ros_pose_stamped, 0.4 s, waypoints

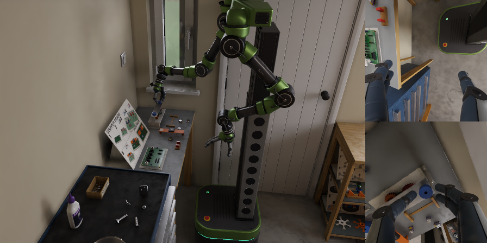R 553 -393 927, -2 -5 -100, -52 -85 6, 37, tips 0 -28 146, 12 26 147, -12 26 147. L 114 201 927, 38 -11 -92, -92 9 -39, 126, tips 0 75 145, 12 -74 147, -12 -74 147. Base. Camera 201 1791 2083, 7 -85 -52, -100 -8 0
right_pose: {position: {x: 0.5526, y: -0.3933, z: 0.9269}, orientation: {x: 0.962, y: -0.271, z: -0.004, w: 0.027}}
right_gripper: {position: 0.0366}
right_thumb: {thumb_x: 0.0000, thumb_y: -0.0277, thumb_z: 0.1455}
right_index: {index_x: 0.0115, index_y: 0.0259, index_z: 0.1467}
right_middle: {middle_x: -0.0115, middle_y: 0.0263, middle_z: 0.1468}
left_pose: {position: {x: 0.1141, y: 0.2006, z: 0.9266}, orientation: {x: -0.655, y: 0.729, z: -0.170, w: 0.109}}
left_gripper: {position: 0.1261}
left_thumb: {thumb_x: 0.0000, thumb_y: 0.0752, thumb_z: 0.1454}
left_index: {index_x: 0.0115, index_y: -0.0741, index_z: 0.1465}
left_middle: {middle_x: -0.0115, middle_y: -0.0741, middle_z: 0.1465}
base: {forward: 0.0000, left: 0.0000, turn_left: 0.000}

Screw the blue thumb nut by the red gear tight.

right_pose: {position: {x: 0.5516, y: -0.3931, z: 0.9274}, orientation: {x: 0.958, y: 0.284, z: 0.008, w: 0.022}}
right_gripper: {position: 0.0369}
right_thumb: {thumb_x: 0.0000, thumb_y: -0.0272, thumb_z: 0.1455}
right_index: {index_x: 0.0115, index_y: 0.0262, index_z: 0.1466}
right_middle: {middle_x: -0.0115, middle_y: 0.0267, middle_z: 0.1467}
left_pose: {position: {x: 0.1141, y: 0.2007, z: 0.9266}, orientation: {x: -0.655, y: 0.729, z: -0.170, w: 0.108}}
base: {forward: 0.0000, left: -0.0001, turn_left: 0.000}
